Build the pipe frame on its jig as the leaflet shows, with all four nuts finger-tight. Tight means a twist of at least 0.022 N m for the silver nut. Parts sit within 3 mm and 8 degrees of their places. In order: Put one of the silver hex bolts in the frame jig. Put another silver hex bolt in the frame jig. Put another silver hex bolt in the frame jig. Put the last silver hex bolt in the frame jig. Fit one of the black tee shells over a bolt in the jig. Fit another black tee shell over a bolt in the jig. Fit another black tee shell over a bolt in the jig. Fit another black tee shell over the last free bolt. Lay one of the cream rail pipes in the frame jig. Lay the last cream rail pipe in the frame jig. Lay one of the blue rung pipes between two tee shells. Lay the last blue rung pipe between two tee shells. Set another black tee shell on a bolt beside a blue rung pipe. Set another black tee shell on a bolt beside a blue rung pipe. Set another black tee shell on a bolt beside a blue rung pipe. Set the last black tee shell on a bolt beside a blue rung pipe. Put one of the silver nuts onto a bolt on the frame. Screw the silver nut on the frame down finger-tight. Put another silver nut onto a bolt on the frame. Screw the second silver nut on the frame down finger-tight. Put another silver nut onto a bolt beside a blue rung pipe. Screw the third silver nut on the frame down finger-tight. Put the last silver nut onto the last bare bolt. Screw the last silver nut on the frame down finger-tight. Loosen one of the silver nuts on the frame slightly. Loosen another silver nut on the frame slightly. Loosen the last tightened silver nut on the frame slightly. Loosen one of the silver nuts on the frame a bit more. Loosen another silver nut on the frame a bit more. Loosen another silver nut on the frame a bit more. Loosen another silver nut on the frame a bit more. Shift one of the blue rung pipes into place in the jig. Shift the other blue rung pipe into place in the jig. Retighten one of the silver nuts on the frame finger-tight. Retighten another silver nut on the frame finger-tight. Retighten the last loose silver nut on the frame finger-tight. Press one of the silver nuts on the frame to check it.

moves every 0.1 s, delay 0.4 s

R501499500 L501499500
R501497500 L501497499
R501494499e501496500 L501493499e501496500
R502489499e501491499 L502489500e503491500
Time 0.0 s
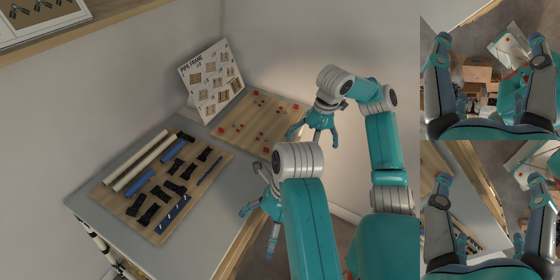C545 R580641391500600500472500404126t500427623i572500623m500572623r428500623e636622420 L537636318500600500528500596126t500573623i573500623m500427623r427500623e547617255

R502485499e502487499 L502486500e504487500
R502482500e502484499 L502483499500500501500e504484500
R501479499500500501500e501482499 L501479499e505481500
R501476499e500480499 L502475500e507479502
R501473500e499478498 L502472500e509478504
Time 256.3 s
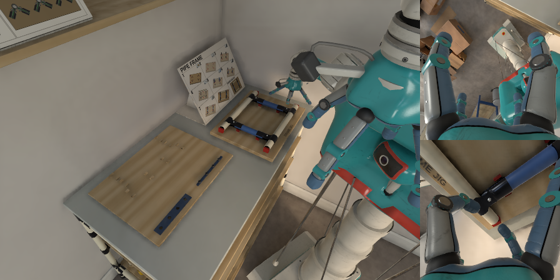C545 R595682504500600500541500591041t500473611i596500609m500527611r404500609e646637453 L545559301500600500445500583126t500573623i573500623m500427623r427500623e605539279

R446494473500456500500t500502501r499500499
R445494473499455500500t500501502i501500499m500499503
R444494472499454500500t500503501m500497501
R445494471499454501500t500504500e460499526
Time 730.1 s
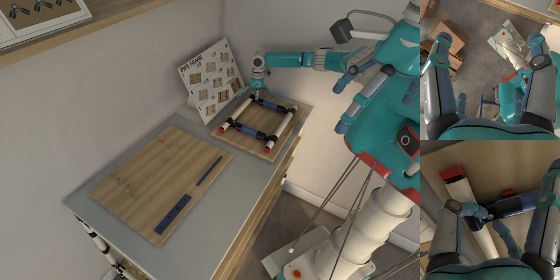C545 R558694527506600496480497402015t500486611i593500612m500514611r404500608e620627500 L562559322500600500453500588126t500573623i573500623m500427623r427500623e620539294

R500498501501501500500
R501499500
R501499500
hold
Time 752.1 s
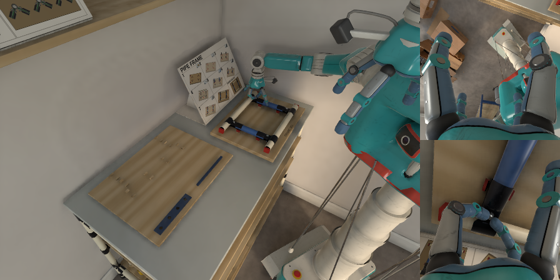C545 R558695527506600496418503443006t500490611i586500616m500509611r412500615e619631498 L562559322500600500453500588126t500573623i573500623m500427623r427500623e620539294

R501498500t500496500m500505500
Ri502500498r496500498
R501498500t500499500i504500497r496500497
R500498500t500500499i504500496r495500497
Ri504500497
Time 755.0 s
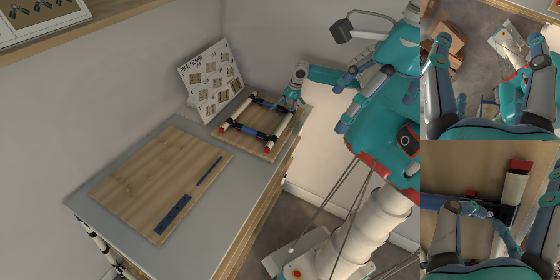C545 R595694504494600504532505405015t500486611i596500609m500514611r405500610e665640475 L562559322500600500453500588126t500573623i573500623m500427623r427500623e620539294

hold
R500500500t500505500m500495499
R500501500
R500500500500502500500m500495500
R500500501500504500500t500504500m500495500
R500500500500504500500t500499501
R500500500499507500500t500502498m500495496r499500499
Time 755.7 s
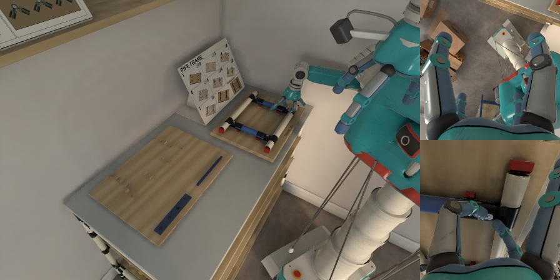C545 R595694504494600504532505405010t500488611i596500609m500512611r405500610e665640475 L562559322500600500453500588126t500573623i573500623m500427623r427500623e620539294

R500500500498520501500t500508493i498500502m500486488r501500501
R500500501498534501500t500514488i495500504m500480481r504500503e493518487
R500499501498540501500t500512491i494500505r505500504
R500498502498542502500t500508495i495500504m500482484r506500504
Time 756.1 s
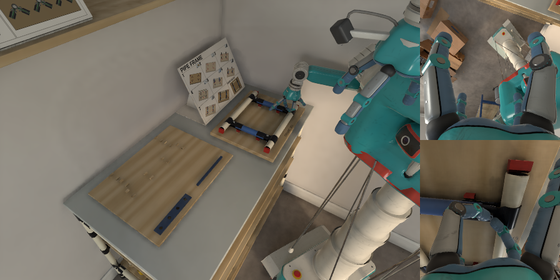C545 R595694504494600504527506404005t500490611i596500609m500509612r405500610e665641475 L562559322500600500453500588126t500573623i573500623m500427623r427500623e620539294

R500498503498542502500t500509494i495500504m500481484r505500504e489519485
R501498501498542501500t500499504i506500495m500501503r494500495
R500498500498541501500t500501504m500499503
R500499500497541502500t500502500i505500495m500495497r495500495e492510492
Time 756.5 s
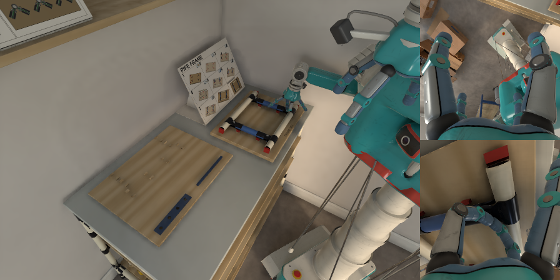C545 R594695503494600503477502403000t500497607i591500613m500506609r409500613e662648469 L562559322500600500453500588126t500573623i573500623m500427623r427500623e620539294

R500501500497541502500t500509492i499500500m500484487r500500499e496505495
R500501500498538501500t500515485i495500504m500477476r503500502e498502498
R500500499498523500500t500514487i495500504m500477478r504500503
R500500499499508500500i495500504r503500502
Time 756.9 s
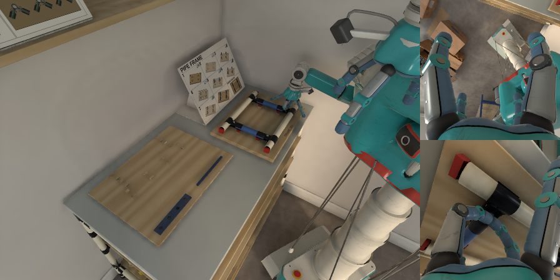C545 R594694504494600504424498435000t500496610i595500610m500505611r407500611e657655463 L562559322500600500453500588126t500573623i573500623m500427623r427500623e620539294

Ri495500504r502500501
Ri494500504
Rm500479479r497500498
R500499500t500508492i499500500m500485486
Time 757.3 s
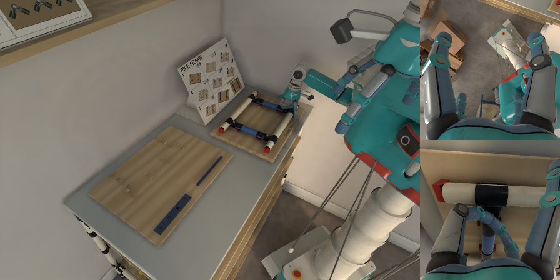C545 R594694504494600504403495475000t500496609i591500613m500504610r413500616e656656463 L562559322500600500453500588126t500573623i573500623m500427623r427500623e620539294

R500497500500496500500t500498498i507500495m500499496r491500493
R500496501501477499500t500490502i511500492m500509501r488500491
R501495501503457499500t500490502i510500492m500511502
R501497501503448498500i506500495r491500493
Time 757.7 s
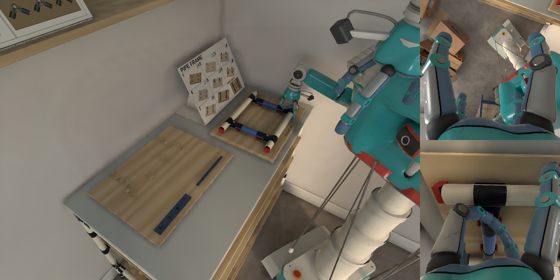C545 R594694504494600504403495476000t500496609i585500617m500504610r417500619e656656463 L562559322500600500453500588126t500573623i573500623m500427623r427500623e620539294

R500498500503446498500e513477518
R500498500503446498500
R500499500503446498500r499500499
R501500500503447498500e506483511
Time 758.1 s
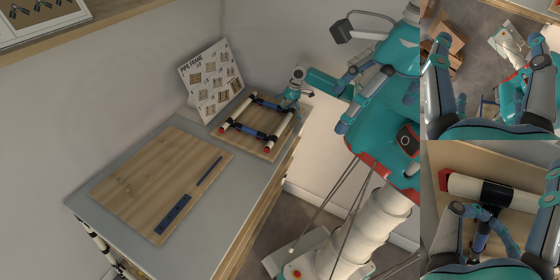C545 R594693504494600504423498437010t500487611i594500610m500511610r407500612e661648469 L562559322500600500453500588126t500573623i573500623m500427623r427500623e620539294

R501501500503451499500e501497501
R500500500501469499500e500502498
R500499500500489500500
hold
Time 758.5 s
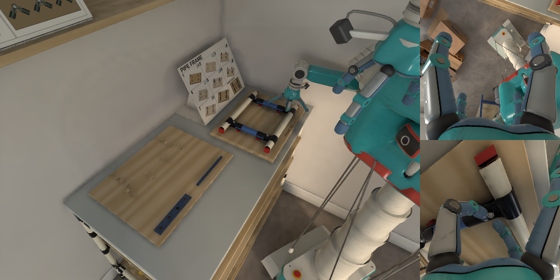C545 R594694504495600504494504400016t500486611i596500608m500515611r404500609e665639476 L562559322500600500453500588126t500573623i573500623m500427623r427500623e620539294

hold
R500498500500513500500
R500498500499525501500
R500499500498529501500e495515489
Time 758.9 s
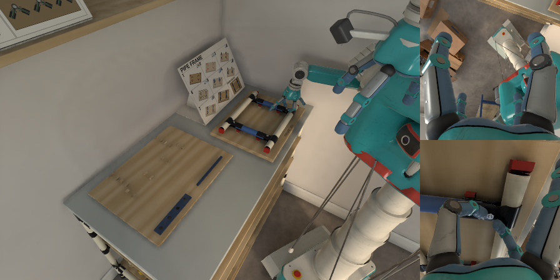C545 R594694504494600503532505405016t500486611i596500608m500515611r404500609e665639476 L562559322500600500453500588126t500573623i573500623m500427623r427500623e620539294

R500499500498527501500
R500499500499517500500
hold
hold
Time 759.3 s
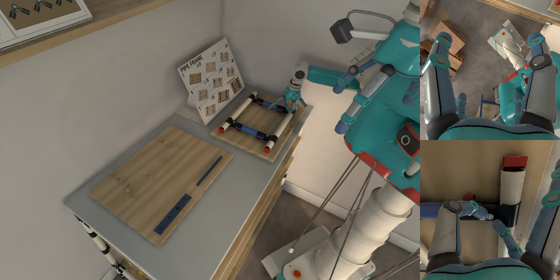C545 R594694504494600504508504400016t500486611i596500608m500515611r404500609e664643473 L562559322500600500453500588126t500573623i573500623m500427623r427500623e620539294

R501499500t500504501m500495500
R501500501
R501500501500501500500t500505500m500495500
R500500500500502500500t500505499m500494499
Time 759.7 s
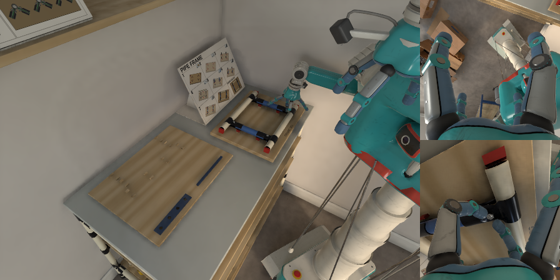C545 R594694504494600504487503401016t500486611i596500608m500515611r404500609e663645471 L562559322500600500453500588126t500573623i573500623m500427623r427500623e620539294

R500499500500502500500t500505500m500499500
R500499500500505501500t500501500m500498499
R500499500499517501500t500503497i498500502m500493495r502500502
R500500500498529501500i496500504r503500503e492515489
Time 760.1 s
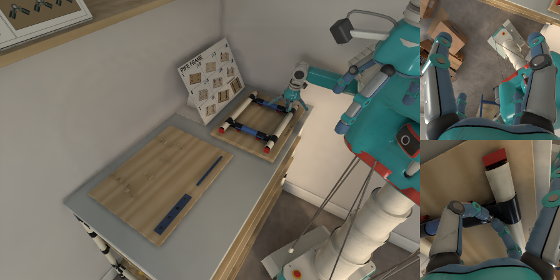C545 R595695504494600504486503401007t500490611i596500608m500510612r404500609e663645471 L562559322500600500453500588126t500573623i573500623m500427623r427500623e620539294

R500500500498534501500t500504497i495500504m500492495
R500499500498532501500t500505497m500492495
R500499501499520501500m500491495r502500502
Rt500506496i496500503m500490493r502500502
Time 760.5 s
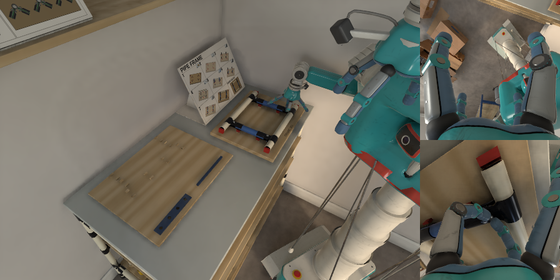C545 R594695504494600504468502405005t500491611i596500609m500510612r404500609e661649468 L562559322500600500453500588126t500573623i573500623m500427623r427500623e620539294

R501500500500501500500
Rt500507495i495500503m500488492r502500502
hold
R500499501t500506496m500491494
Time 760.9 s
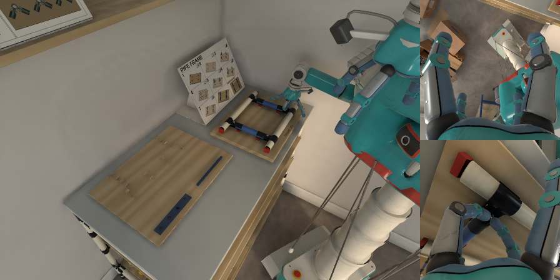C545 R594695504494600504435499424005t500491611i591500613m500510612r407500612e659652465 L562559322500600500453500588126t500573623i573500623m500427623r427500623e620539294

Rt500502499i502500499m500497498r499500500
R500498500t500499500m500501500r499500499
R500497500t500497500m500503500
Rt500496500m500504500
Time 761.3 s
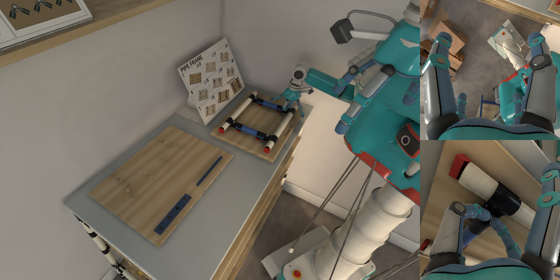C545 R595695504494600504435499424005t500491611i586500616m500510612r410500614e659652465 L562559322500600500453500588126t500573623i573500623m500427623r427500623e620539294

Rt500495500i503500498m500505500r496500497
Ri505500496m500503500r496500497
Ri506500495
Ri505500496r496500497
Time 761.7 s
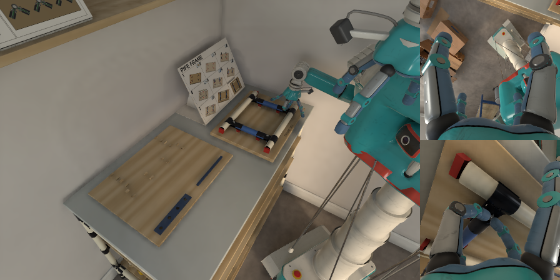C545 R594694504494600504435499424008t500490611i588500615m500511612r411500615e659652466 L562559322500600500453500588126t500573623i573500623m500427623r427500623e620539294

R501498500500496500500i504500497r496500497
R501498500501479499500e505493506
R500499500502463499500
R500499500503457499500r498500498
